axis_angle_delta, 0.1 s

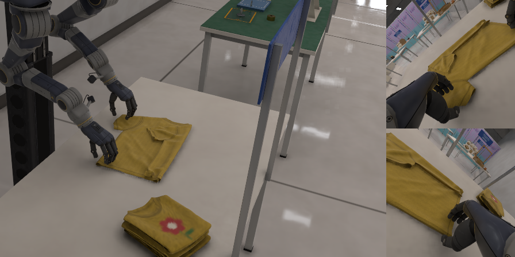R 334 -174 28, 5 0 -100, 99 11 5, 42, tips 15 18 124, 21 75 125, 4 76 126, -12 76 121, -28 78 109. L 241 107 39, 2 -1 -100, -100 -9 -2, 42, tips 15 -19 124, 21 -75 125, 4 -75 125, -13 -76 122, -28 -78 110. Base. Camera 1128 -1479 1051, -29 81 -50, 91 40 11

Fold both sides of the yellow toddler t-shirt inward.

right position: 0.0 0.0 -0.6; rotation: -0.24 -0.97 -0.04 0.4; gripper: 4.2; thumb: 0.0 0.0 0.0; index: 0.0 0.0 0.0; middle: 0.0 0.0 0.0; ring: 0.0 0.0 0.0; little: 0.0 0.0 0.0
left position: -0.3 0.0 -1.0; rotation: -0.07 -1.00 0.00 1.0; gripper: 4.2; thumb: 0.0 0.0 0.0; index: 0.0 0.0 0.1; middle: 0.0 -0.1 0.0; ring: 0.0 0.0 0.0; little: 0.0 0.0 0.0
base: 0.0 0.0 0.0
